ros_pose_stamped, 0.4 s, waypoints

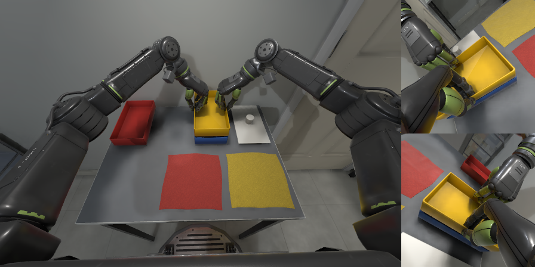R 551 -116 95, -3 0 -100, 1 100 0, 0, tips 15 43 124, 18 55 125, 4 56 124, -12 56 121, -28 54 109. L 551 5 95, -3 12 -99, 2 99 12, 0, tips 15 -38 124, 22 -50 125, 4 -51 124, -12 -50 121, -27 -49 109. Base. Camera 101 -3 490, 63 -2 -77, -3 -100 0
right_pose: {position: {x: 0.5507, y: -0.1157, z: 0.0950}, orientation: {x: -0.003, y: -1.000, z: 0.002, w: 0.017}}
right_gripper: {position: 0.0000}
right_thumb: {thumb_x: 0.0152, thumb_y: 0.0429, thumb_z: 0.1238}
right_index: {index_x: 0.0184, index_y: 0.0550, index_z: 0.1249}
right_middle: {middle_x: 0.0042, middle_y: 0.0558, middle_z: 0.1240}
right_ring: {ring_x: -0.0121, ring_y: 0.0559, ring_z: 0.1209}
right_little: {little_x: -0.0278, little_y: 0.0544, little_z: 0.1093}
left_pose: {position: {x: 0.5513, y: 0.0055, z: 0.0947}, orientation: {x: -0.008, y: -0.998, z: -0.061, w: 0.014}}
left_gripper: {position: 0.0000}
left_thumb: {thumb_x: 0.0153, thumb_y: -0.0377, thumb_z: 0.1235}
left_index: {index_x: 0.0221, index_y: -0.0500, index_z: 0.1248}
left_middle: {middle_x: 0.0039, middle_y: -0.0508, middle_z: 0.1237}
left_ring: {ring_x: -0.0124, ring_y: -0.0498, ring_z: 0.1210}
left_little: {little_x: -0.0274, little_y: -0.0491, little_z: 0.1092}
base: {forward: 0.0000, left: 0.0000, turn_left: 0.000}

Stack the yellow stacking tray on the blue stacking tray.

right_pose: {position: {x: 0.5509, y: -0.1151, z: 0.0904}, orientation: {x: -0.004, y: -1.000, z: 0.002, w: 0.017}}
right_gripper: {position: 0.0006}
right_thumb: {thumb_x: 0.0185, thumb_y: 0.0686, thumb_z: 0.1114}
right_index: {index_x: 0.0200, index_y: 0.0388, index_z: 0.1182}
right_middle: {middle_x: 0.0039, middle_y: 0.0512, middle_z: 0.1222}
right_ring: {ring_x: -0.0114, ring_y: 0.0526, ring_z: 0.1194}
right_little: {little_x: -0.0278, little_y: 0.0543, little_z: 0.1093}
left_pose: {position: {x: 0.5516, y: 0.0056, z: 0.0904}, orientation: {x: -0.004, y: -0.998, z: -0.061, w: 0.014}}
left_thumb: {thumb_x: 0.0181, thumb_y: -0.0652, thumb_z: 0.1107}
left_index: {index_x: 0.0190, index_y: -0.0332, index_z: 0.1161}
left_middle: {middle_x: 0.0043, middle_y: -0.0470, middle_z: 0.1218}
left_ring: {ring_x: -0.0112, ring_y: -0.0432, ring_z: 0.1177}
left_little: {little_x: -0.0275, little_y: -0.0490, little_z: 0.1092}
base: {forward: 0.0000, left: -0.0002, turn_left: 0.000}
